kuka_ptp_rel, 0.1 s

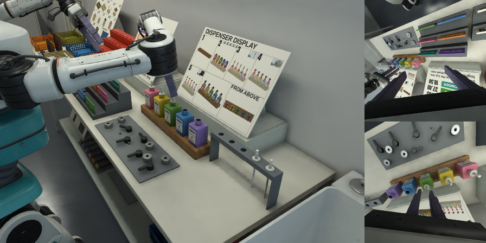R joints 98 38 -93 91 -99 94 -84, 551 -237 991, 19 -18 -96, 70 72 0, 26. L joints 92 55 -74 91 -67 74 -164, 540 174 1090, 21 -60 -77, 41 77 -48, 128. Torso joints 364. Base. Camera -178 -895 1445, 66 55 -51, 64 -77 0

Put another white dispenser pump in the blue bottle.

R: PTP_REL {A1 0.25, A2 2.54, A3 0.20, A4 1.24, A5 0.02, A6 0.17, A7 -1.34}
R: GRIP(29.6)
L: PTP_REL {A1 0.03, A2 -0.09, A3 -0.02, A4 -0.04, A5 -0.04, A6 0.01, A7 0.05}
